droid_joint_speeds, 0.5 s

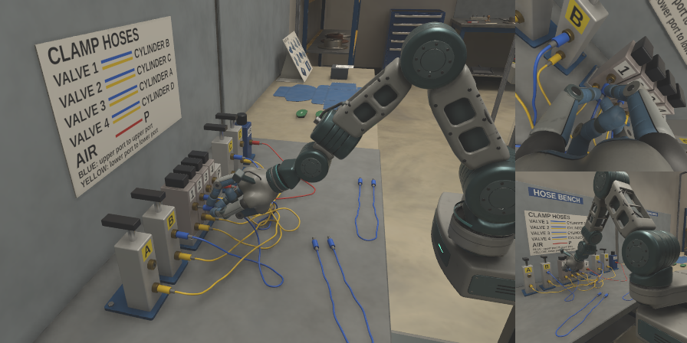R joints -64 69 27 121 -5 -23 85, 681 126 115, 83 0 -56, 0 -100 0, 3, tips 0 -13 158, 21 0 159, 0 9 157, 23 0 99. Torso joints 577. Base. Camera 407 831 606, 22 -86 -46, -97 -24 -1

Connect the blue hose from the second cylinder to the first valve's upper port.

[0.01, -0.02, 0.02, -0.03, 0.00, 0.01, 0.01, 1.00, 0.000, 0.000, 0.000, 0.000, 0.000, 0.000, 0.000, 0.000, 0.000, 0.000, 0.000, 0.000, 0.000, 0.000, 0.000, 0.000]
